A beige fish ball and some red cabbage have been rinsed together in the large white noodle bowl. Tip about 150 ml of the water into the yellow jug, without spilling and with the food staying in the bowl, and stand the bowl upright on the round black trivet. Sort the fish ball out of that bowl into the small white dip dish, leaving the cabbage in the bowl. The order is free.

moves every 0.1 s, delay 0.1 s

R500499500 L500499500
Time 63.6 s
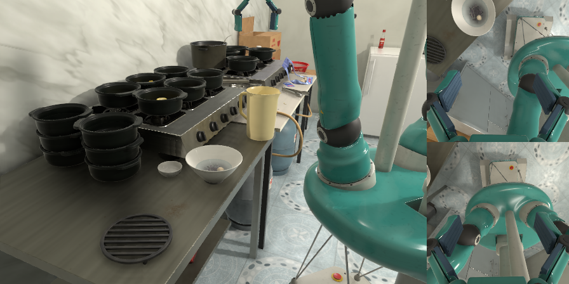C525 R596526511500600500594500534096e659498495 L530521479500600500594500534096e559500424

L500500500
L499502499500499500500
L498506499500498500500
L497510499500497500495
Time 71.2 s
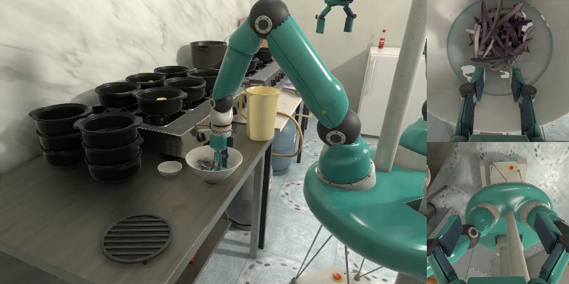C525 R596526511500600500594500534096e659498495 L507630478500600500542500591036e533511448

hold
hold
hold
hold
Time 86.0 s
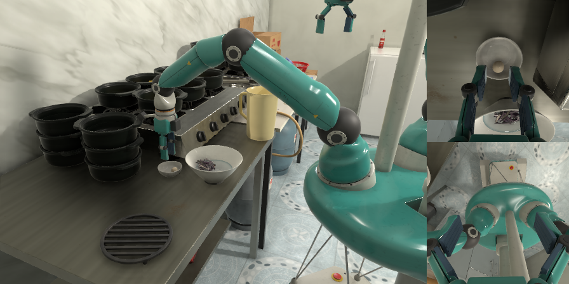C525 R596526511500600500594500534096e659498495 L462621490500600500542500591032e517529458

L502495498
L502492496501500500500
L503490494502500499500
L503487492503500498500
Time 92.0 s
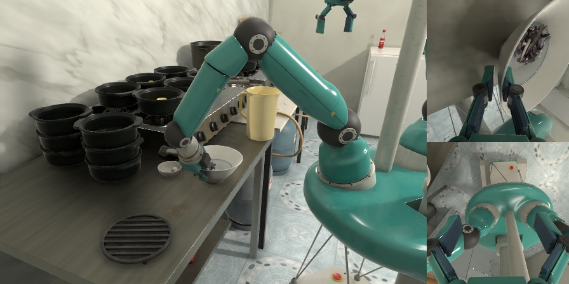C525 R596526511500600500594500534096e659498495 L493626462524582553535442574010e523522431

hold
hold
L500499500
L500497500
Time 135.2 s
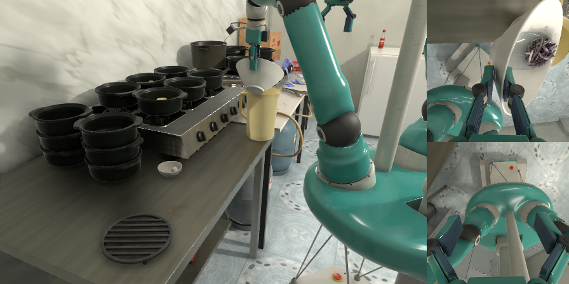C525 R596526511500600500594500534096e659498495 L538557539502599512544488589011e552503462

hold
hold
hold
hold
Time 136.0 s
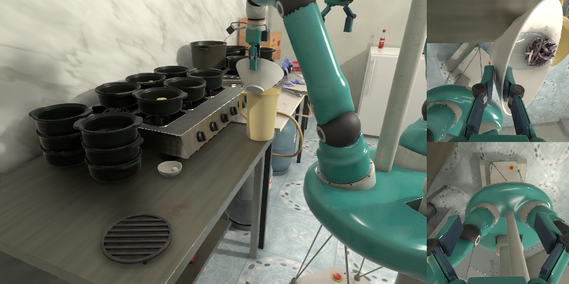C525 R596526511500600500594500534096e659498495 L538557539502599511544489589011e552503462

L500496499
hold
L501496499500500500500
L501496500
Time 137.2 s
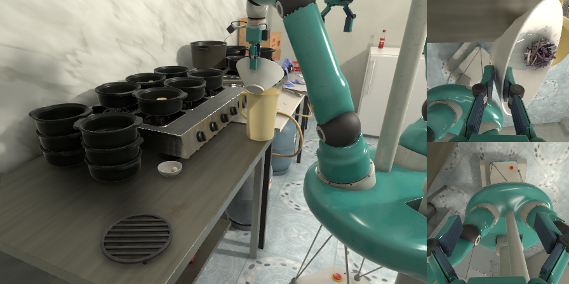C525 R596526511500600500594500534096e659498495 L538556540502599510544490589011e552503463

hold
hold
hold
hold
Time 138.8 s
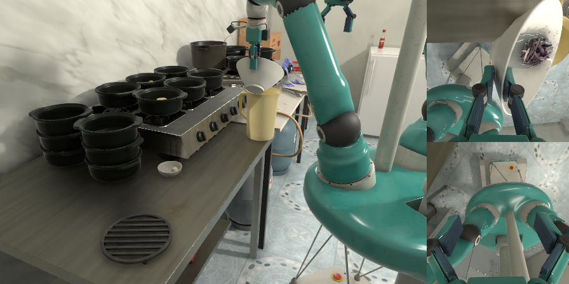C525 R596526511500600500594500534096e659498495 L538556540502599510544490589011e552503463

hold
hold
hold
hold
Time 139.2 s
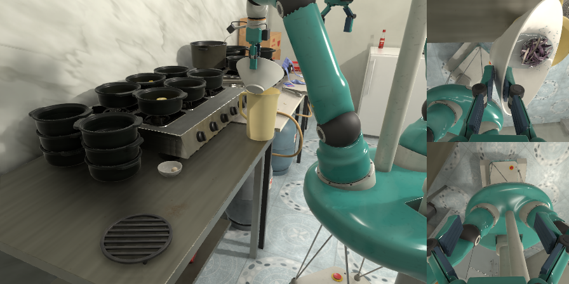C525 R596526511500600500594500534096e659498495 L538556540502599510544490589011e552503463

hold
hold
hold
L501497499
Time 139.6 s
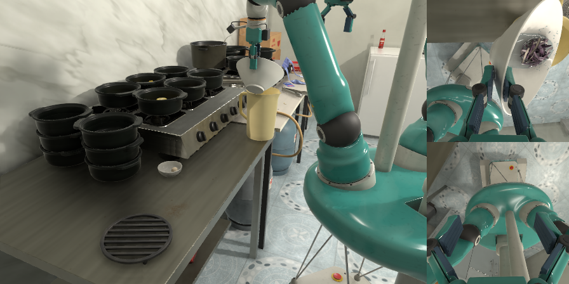C525 R596526511500600500594500534096e659498495 L538556540502599510544490589011e552503463

hold
L500498498
L499498497502500499500
L499498497503500499500
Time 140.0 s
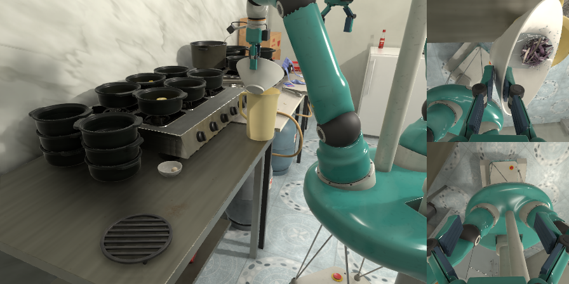C525 R596526512500600500594500534096e659498495 L538556539502599511544490589011e552503463

L499498497503500499500
L500499498504500499500
L500500498504500498500
L499500496504500498500
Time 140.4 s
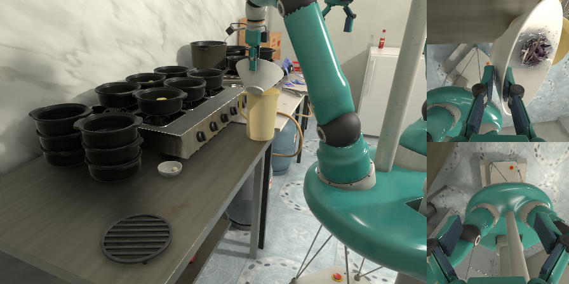C525 R596526512500600500594500534096e659498495 L538557539503599515544485589011e552503460

L499500496504500498500
L499500496505500498500
L499500496505500498500
L499500496505500498500
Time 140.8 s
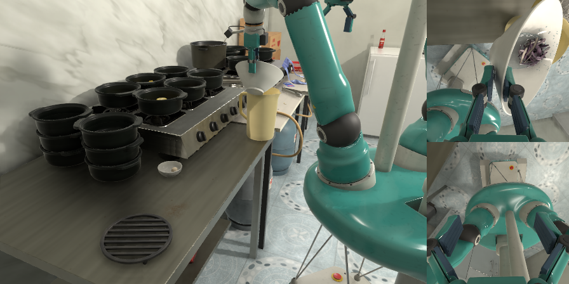C525 R596526512500600500594500534096e659498495 L537559537506598520543479588011e552502456

L499500496505500498500
L499500496505499498500
L499500497505500497500
L499499497505500498500
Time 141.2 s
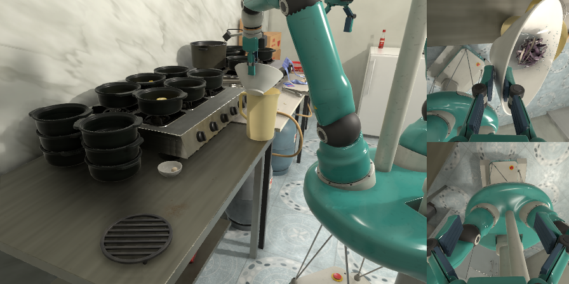C525 R596526511500600500594500534096e659498495 L537560536509596526542472586011e552501452

L500499497505500498500
L500499496505500498500
L499499496505500498500
L499499497504500498500
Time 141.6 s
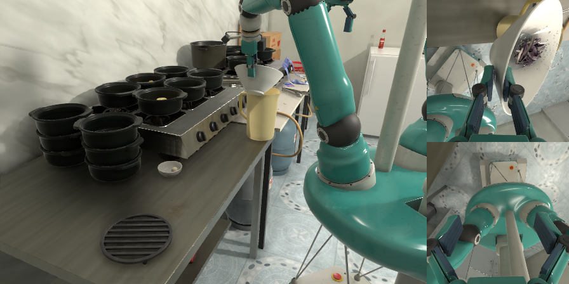C525 R596526511500600500594500534096e659498495 L536561535512594532542466584011e552501448

L499499497504500498500
L499499498504500498500
L500499497503500499500
L500498498503500499500
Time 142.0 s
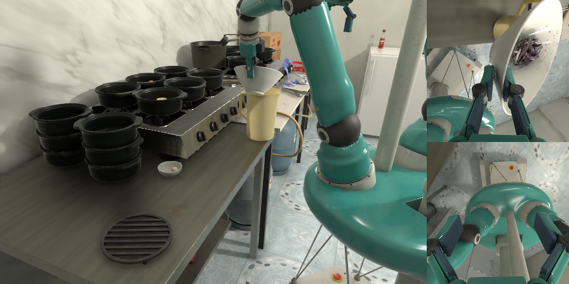C525 R596526511500600500594500534096e659498495 L536563534514592536541461583011e552501446

L500497498503500499500
hold
L500497499502500499500
L500497499
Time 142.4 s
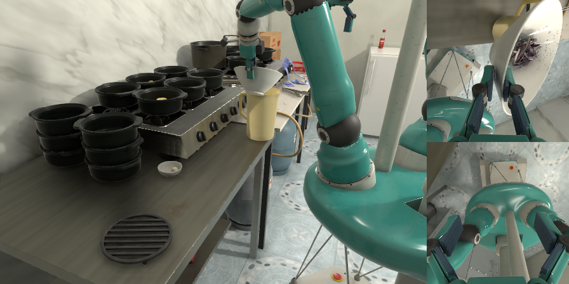C525 R596526511500600500594500534096e659498495 L535563534514591538541460582011e552501444

hold
hold
hold
hold
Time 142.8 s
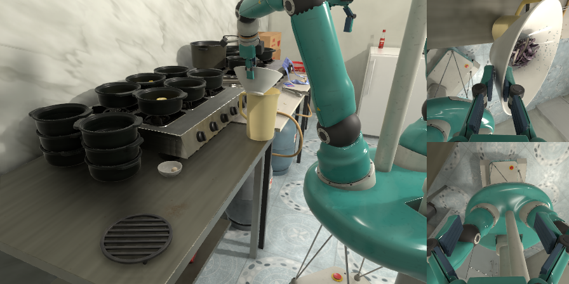C525 R596526511500600500594500534096e659498495 L535563533515591538540459582011e552501444

hold
hold
hold
hold
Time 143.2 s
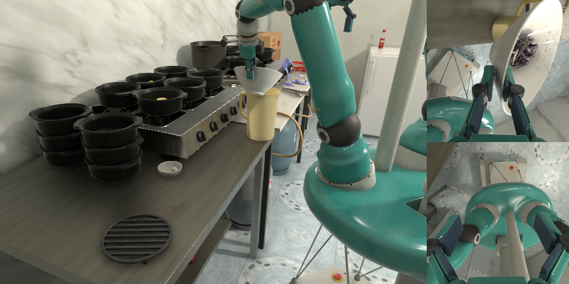C525 R596526511500600500594500534096e659498495 L535563533515591538540459582011e552501444

hold
hold
hold
hold
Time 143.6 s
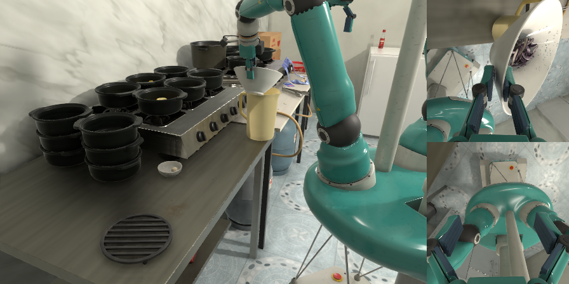C525 R596526511500600500594500534096e659498495 L535563534515591538540459582011e552501444

hold
hold
hold
hold
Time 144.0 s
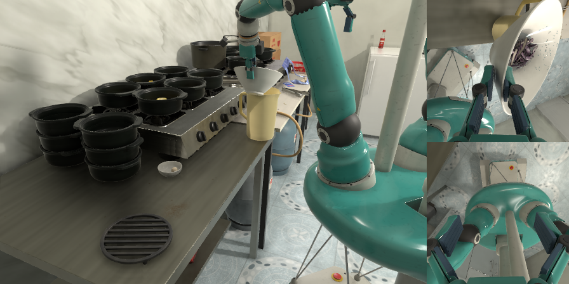C525 R596526511500600500594500534096e659498495 L535563534515591538540459582011e552501444

hold
hold
hold
hold
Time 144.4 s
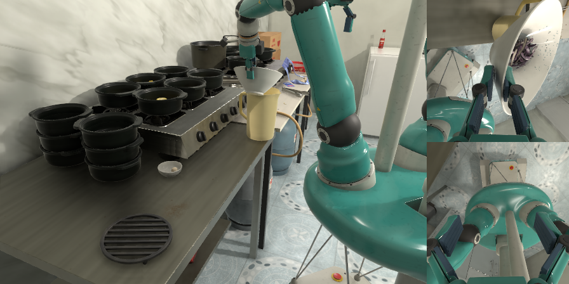C525 R596526511500600500594500534096e659498495 L535563534515591538540459582011e552501444

hold
hold
hold
hold
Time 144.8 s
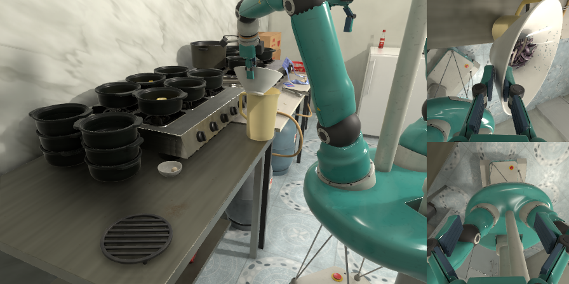C525 R596526511500600500594500534096e659498495 L535563533515591538540459582011e552501444

hold
hold
hold
hold
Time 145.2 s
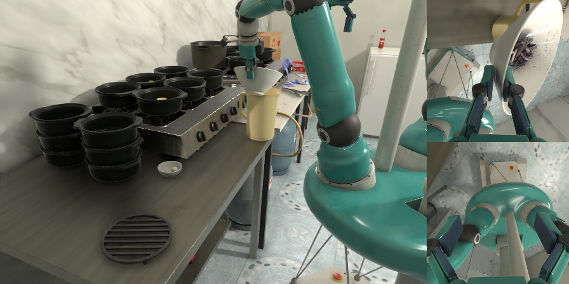C525 R596526511500600500594500534096e659498495 L535563534515591538540459582011e552501444

hold
hold
hold
hold
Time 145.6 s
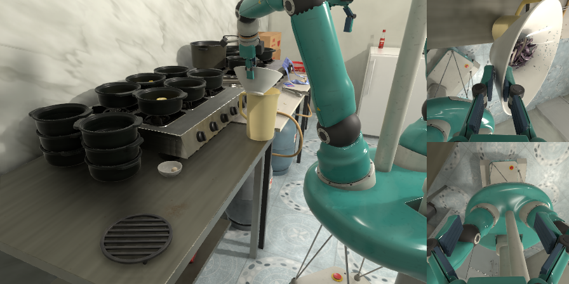C525 R596526511500600500594500534096e659498495 L535563533515591538540459582011e552501444

hold
hold
hold
hold
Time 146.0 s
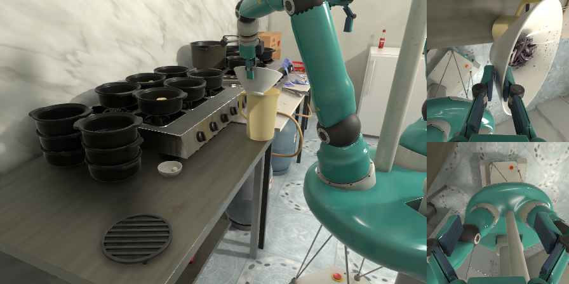C525 R596526511500600500594500534096e659498495 L535563534515591538540459582011e552501444

hold
hold
hold
hold
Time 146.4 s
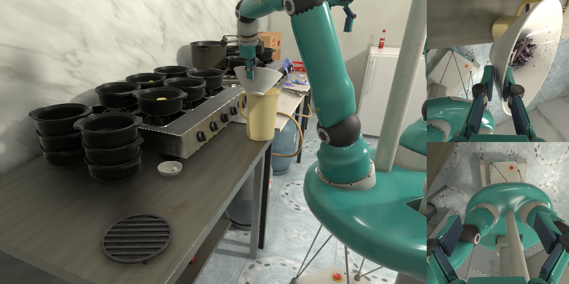C525 R596526511500600500594500534096e659498495 L535563534515591538540459582011e552501444

hold
hold
hold
hold
